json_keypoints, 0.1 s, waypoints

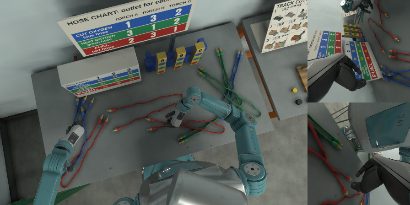R 374 -21 93, 20 52 -83, -90 42 5, 9, tips 15 29 124, 15 63 125, 6 44 74. L 445 403 254, 56 30 -77, -47 88 0, 9, tips 15 -30 124, 15 -64 125, 6 -44 74. Base. Camera 264 85 1274, 18 -5 -98, -26 -96 0
{"right": {"points": [349.6, -83.5, 192.6, 386.9, -27.7, 92.1, 360.2, -15.2, 93.4], "thumb": [15.1, 29.1, 124.2], "index": [15.2, 63.3, 125.0], "middle": [6.2, 43.8, 74.4]}, "left": {"points": [377.3, 366.6, 346.3, 437.9, 415.5, 253.9, 451.7, 389.8, 253.9], "thumb": [14.5, -29.7, 124.0], "index": [15.1, -63.8, 125.0], "middle": [6.5, -43.8, 74.2]}, "base": [0.0, 0.0, 0.000]}

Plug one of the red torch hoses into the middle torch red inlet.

{"right": {"points": [352.3, -70.2, 167.1, 376.0, 4.2, 74.9, 346.9, 9.6, 76.5], "thumb": [15.2, 29.0, 124.2], "index": [14.9, 63.9, 125.1], "middle": [6.1, 43.6, 74.4]}, "left": {"points": [377.3, 366.8, 346.2, 438.0, 415.5, 253.7, 451.8, 389.8, 253.8], "thumb": [14.6, -29.9, 123.9], "index": [14.9, -63.6, 125.0], "middle": [6.3, -43.7, 74.6]}, "base": [-0.4, 0.6, 0.000]}
